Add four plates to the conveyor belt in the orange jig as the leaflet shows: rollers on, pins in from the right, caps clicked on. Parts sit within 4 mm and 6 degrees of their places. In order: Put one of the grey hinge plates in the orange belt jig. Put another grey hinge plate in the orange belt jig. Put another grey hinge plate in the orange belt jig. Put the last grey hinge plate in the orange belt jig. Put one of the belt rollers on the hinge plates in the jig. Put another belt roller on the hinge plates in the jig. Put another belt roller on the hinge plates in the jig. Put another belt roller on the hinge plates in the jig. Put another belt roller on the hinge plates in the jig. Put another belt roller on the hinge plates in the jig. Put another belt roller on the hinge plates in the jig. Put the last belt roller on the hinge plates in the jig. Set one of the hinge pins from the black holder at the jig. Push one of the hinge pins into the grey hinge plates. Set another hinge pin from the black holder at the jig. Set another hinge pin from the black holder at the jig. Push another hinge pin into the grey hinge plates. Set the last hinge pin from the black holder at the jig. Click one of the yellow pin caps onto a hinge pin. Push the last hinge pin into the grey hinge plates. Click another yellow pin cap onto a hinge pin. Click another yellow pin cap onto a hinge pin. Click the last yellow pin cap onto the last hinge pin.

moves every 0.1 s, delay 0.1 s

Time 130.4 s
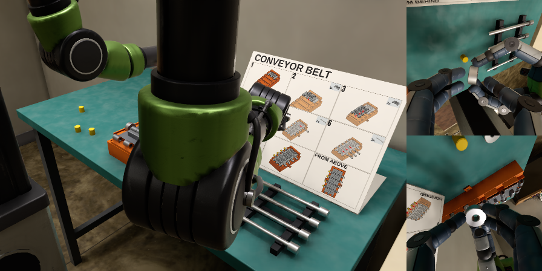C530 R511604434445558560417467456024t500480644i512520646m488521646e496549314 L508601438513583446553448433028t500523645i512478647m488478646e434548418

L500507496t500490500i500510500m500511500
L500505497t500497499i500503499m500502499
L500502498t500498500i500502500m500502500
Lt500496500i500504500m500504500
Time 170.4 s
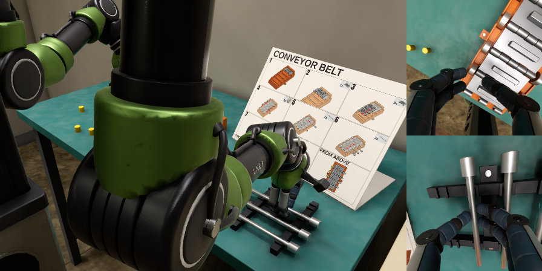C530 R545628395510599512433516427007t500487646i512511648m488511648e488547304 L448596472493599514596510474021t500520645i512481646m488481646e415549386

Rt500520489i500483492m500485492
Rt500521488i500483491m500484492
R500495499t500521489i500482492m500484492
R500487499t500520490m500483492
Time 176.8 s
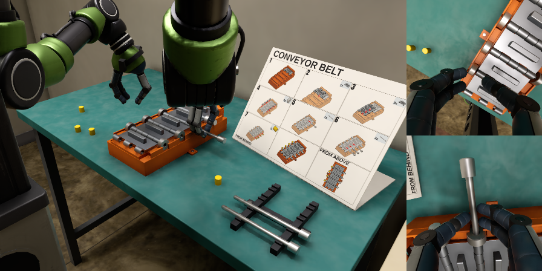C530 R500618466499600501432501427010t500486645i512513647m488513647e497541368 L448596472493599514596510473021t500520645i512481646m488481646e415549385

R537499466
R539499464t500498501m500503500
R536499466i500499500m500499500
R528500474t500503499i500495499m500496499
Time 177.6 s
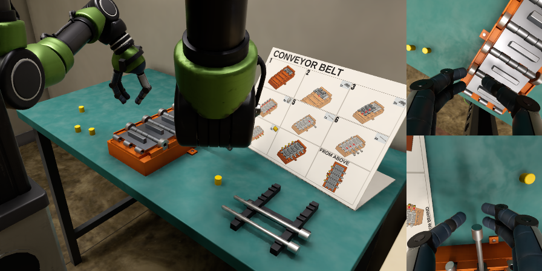C530 R518618450499600501432501427023t500479645i512519647m488519646e502547351 L448596472493599514596510474021t500520645i512481646m488481646e415549385

R504499511499499499500
R495499514
R487499517
R480499519
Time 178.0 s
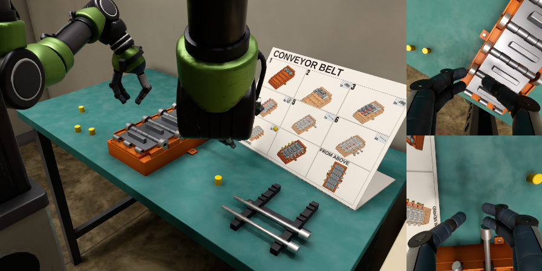C530 R520618453500600500433500426024t500479645i512519647m488520647e503546355 L448596472493599514596510474021t500520645i512481646m488481646e415549385

R478499520
R478499518
R481499515
R487499510
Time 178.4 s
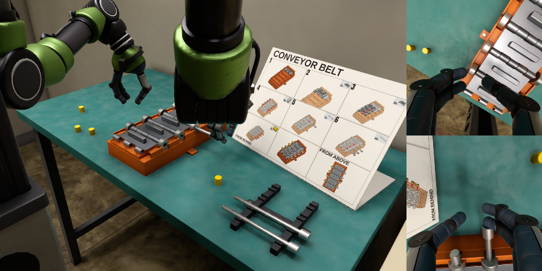C530 R515618459500600500433500426024t500479645i512519647m488520647e501544362 L448596472493599514596510474021t500520645i512481646m488481646e415549385

hold
hold
hold
Rm500499500
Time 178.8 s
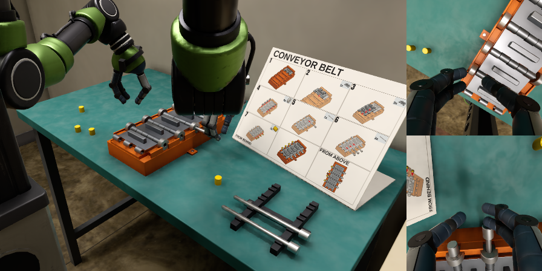C530 R510618462500600500433500426024t500479645i512519647m488520647e500543365 L448596472493599514596510473021t500520645i512481646m488481646e415549385

R500499499
R499499500
R497499501
R496499502
R495499503m500501500
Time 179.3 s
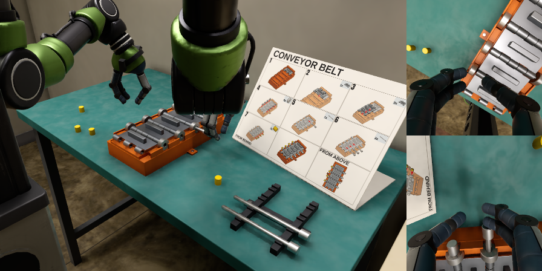C530 R510618463500600500433500426024t500479645i512519647m488520647e500543365 L448596472493599514596510474021t500520645i512481646m488481646e415549385

R495499504
R494499504
R494499505
R495499505
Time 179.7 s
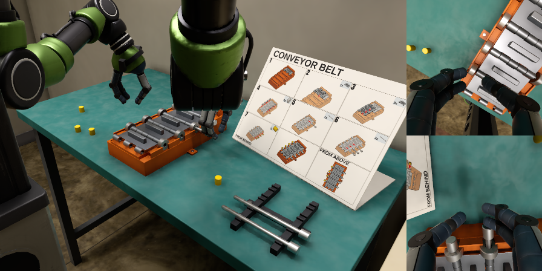C530 R508618464500600500433500426024t500479645i512519647m488520647e500542367 L448596472493599514596510474021t500520645i512481646m488481646e415549385

R495499504
R495499504
R494499503m500499500
R495499504
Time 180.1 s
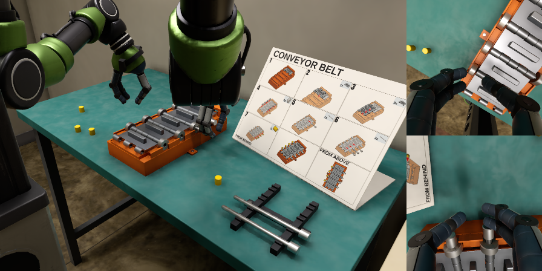C530 R507618466500600500433500426024t500479645i512519647m488521647e499541369 L448596472493599514596510474021t500520645i512481646m488481646e415549385

R495499503
R495499503
R495500502
hold
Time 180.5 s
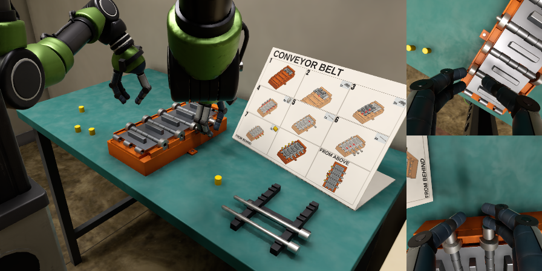C530 R505618468500600500433500426024t500479645i512519647m488520647e498540370 L448596472493599514596510474021t500520645i512481646m488481646e415549385

hold
hold
R504492496
R508486490
R516483477501500501500
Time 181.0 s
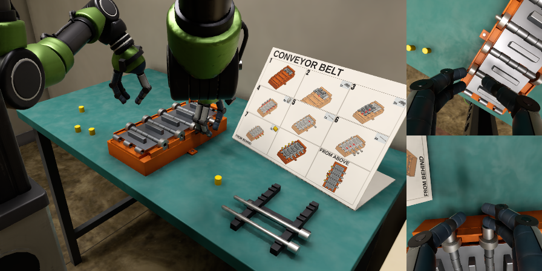C530 R505618468500600500433500426024t500479645i512519647m488520647e498540371 L448596472493599514596510473021t500520645i512481646m488481646e415549385

R522485460
R528488444500499502500
R532492431
R533495425499499502500
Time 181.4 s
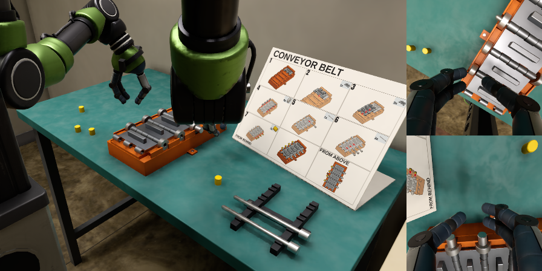C530 R511613458499600501433500426024t500479645i512519647m488520647e501545358 L448596472494599514596510474021t500520645i512481646m488481646e415549385

R533498422
R531499422498500501500
R530500421498500501500
R531500421497500501500
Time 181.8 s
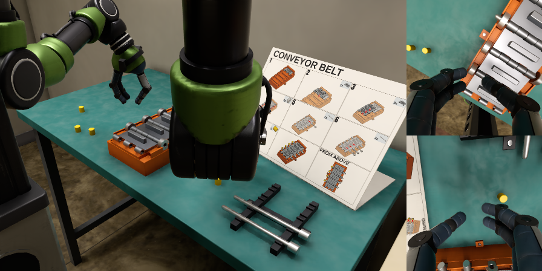C530 R521612433497600500434498425024t500479645i512519647m488520647e502550334 L448596472494599514596510473021t500520645i512481646m488481646e415549385

R532500421
R531500422498501500500
R528501426498501500500
R522500437498501499500
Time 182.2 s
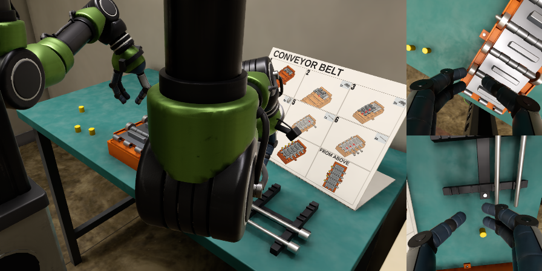C530 R532612408496600498433496425024t500479645i512519647m488520647e497549313 L448596472494599514596510474021t500520645i512481646m488481646e415549385

R516501451
R510503467
R506507480
R503508490
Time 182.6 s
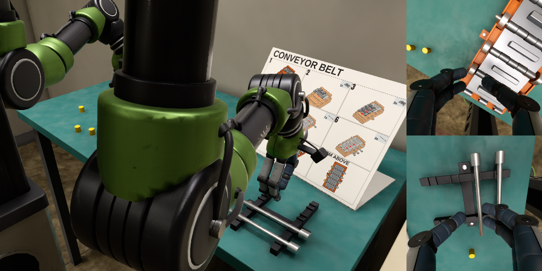C530 R538612390496600497433495426024t500479645i512519647m488520647e488546303 L448596472493599514596510474021t500520645i512481646m488481646e415549386

R501508496
R500507498
hold
hold
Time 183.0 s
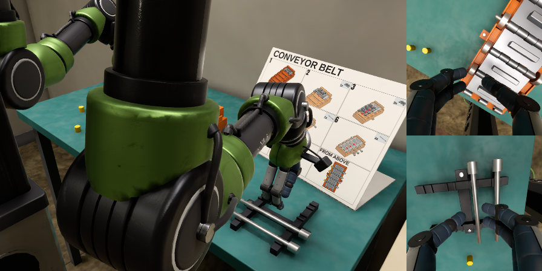C530 R539615388497600496433495426024t500479645i512519647m488520647e487546302 L448596472493599514596510474021t500520645i512481646m488481646e415549386

R499501499
hold
hold
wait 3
R499506498
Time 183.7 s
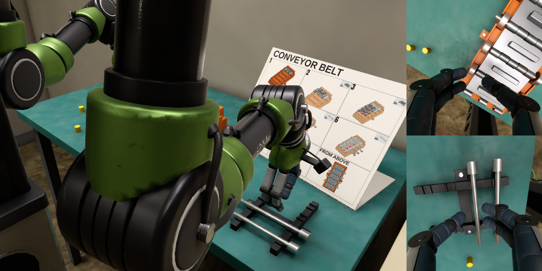C530 R539616388497600496433495426024t500479645i512519647m488520647e487546302 L448596472493599514596510474021t500520645i512481646m488481646e415549386

R498513497
R497522496
R497526496
R498524497
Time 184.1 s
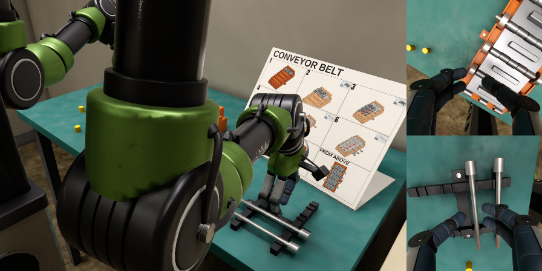C530 R538620387497600496433495426024t500479645i512519647m488520647e487546302 L448596472493599514596510474021t500520645i512481646m488481646e415549386

R499519498500500500500
R500514499
R500510500t500504500i500496500m500496500
R500506500t500505500i500495500m500495500
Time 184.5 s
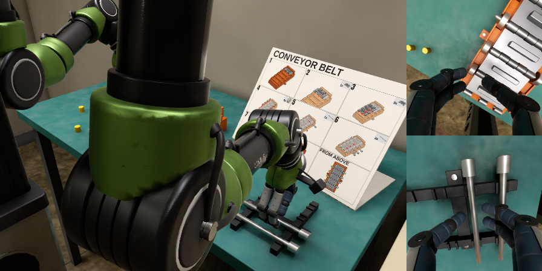C530 R538627386496600496433495426023t500479645i512519647m488520647e487546303 L448596472493599514596510474021t500520645i512481646m488481646e415549386

R500503500t500505500i500495500m500495500
R500502500t500505500i500495500m500495500
Rt500505500i500495500m500495500
Rt500505500i500495500m500495500
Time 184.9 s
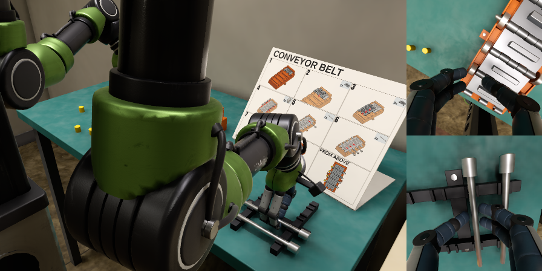C530 R538628387497600496433495426012t500485646i512514647m488514647e488546304 L448596472493599514596510474021t500520645i512481646m488481646e415549386

Rt500505500i500494500m500495500
Rt500503499i500497499m500497499
Rt500511495i500491496m500491496
Rt500519489i500485492m500485492
Rt500521488i500483492m500483492
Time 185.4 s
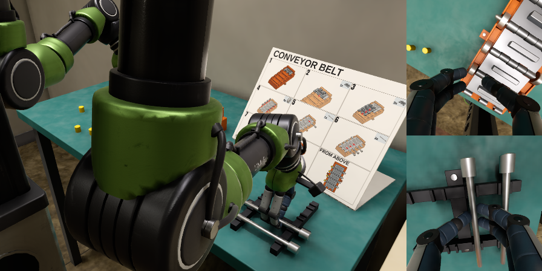C530 R538628387497600496433495426005t500489645i512511647m488511647e488547304 L448596472493599514596510474021t500520645i512481646m488481646e415549386

Rt500521489i500482492m500483492
R500497499t500520490
R499491500
R498482502
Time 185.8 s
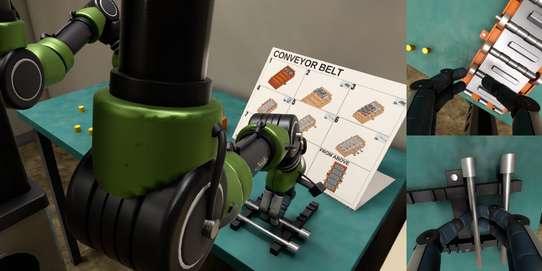C530 R538628387497600496433495426004t500490644i512511647m488511646e488547304 L448596472493599514596510474021t500520645i512481646m488481646e415549386

R494475510
R488470521
R479473540
R470479557501499500500
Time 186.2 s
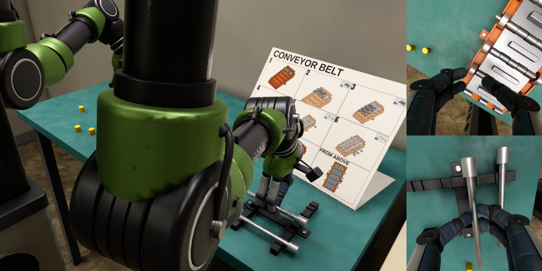C530 R536622389497600496433495426004t500490644i512511647m488511646e489547303 L448596472493599514596510474021t500520645i512481646m488481646e415549386

R463486569502499499500
R459491573
R457494573502500499500
R458496568502501499500
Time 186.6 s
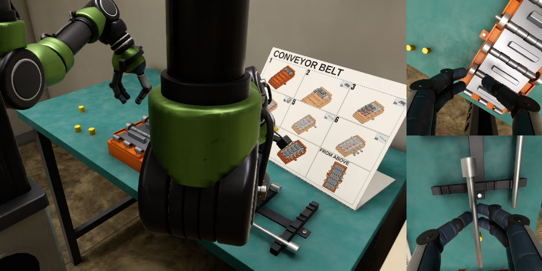C530 R525616413498600497433497425004t500490644i512511647m488511646e498549314 L448596472493599514596510474021t500520645i512481646m488481646e415549386

R463498557502501499500
R469500544502500499500
R476502530502500499500
R482504520
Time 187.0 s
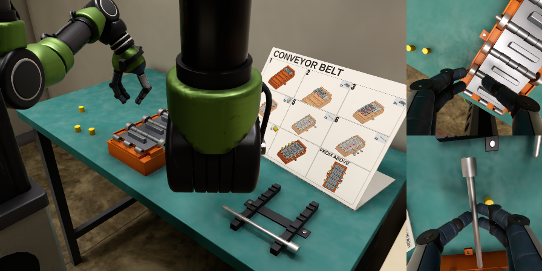C530 R513616431500600499433499426004t500490644i512511647m488511646e501550331 L448596472493599514596510473021t500520645i512481646m488481646e415549385

R488504512
R492503508
R495502504
R496501502
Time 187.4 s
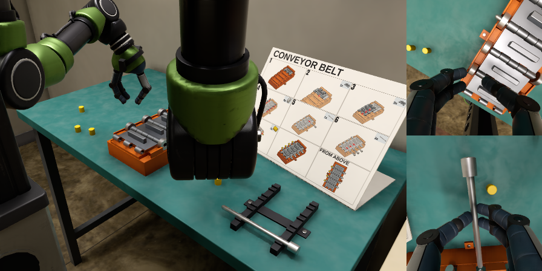C530 R509617436500600500433500426004t500490644i512511647m488511646e501550337 L448596472493599514596510474021t500520645i512481646m488481646e415549385

hold
hold
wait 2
R499499500t500519491i500481491m500482492
R497500501500500499500
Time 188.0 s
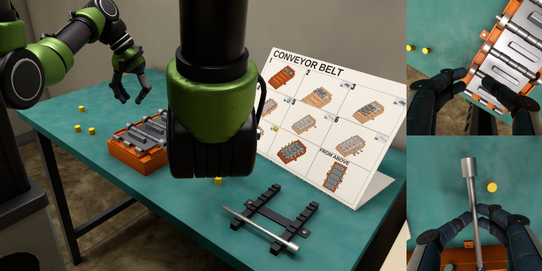C530 R508618436500600500433500426004t500490644i512511647m488511646e501550338 L448596472493599514596510474021t500520645i512481646m488481646e415549385

R495500503
R494500504500501499500
R494499504
R495499504
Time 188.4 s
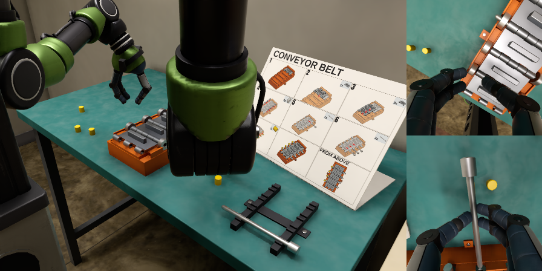C530 R507618438501600500433500426004t500490645i512510647m488510646e500550339 L448596472493599514596510474021t500520645i512481646m488481646e415549385

R495499503
R495499503
R495499503
R495499503
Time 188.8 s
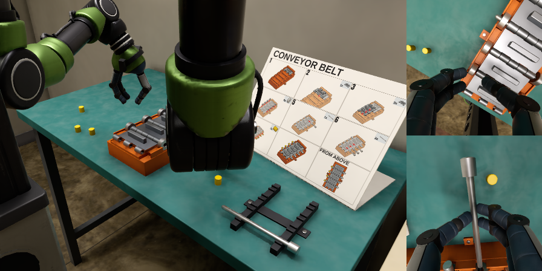C530 R506618439501600500432501426004t500490645i512510647m488510646e500549341 L448596472493599514596510474021t500520645i512481646m488481646e415549385

R495499503
R494499503
R494499503
R494499503
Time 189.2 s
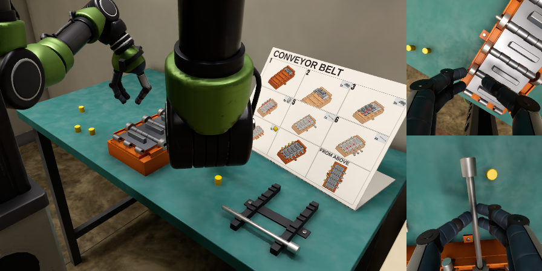C530 R504618440501600500432501427004t500490645i512510647m488510646e500549342 L448596472493599514596510474021t500520645i512481646m488481646e415549385

R495499503
R495499504
R495499504
R495499504
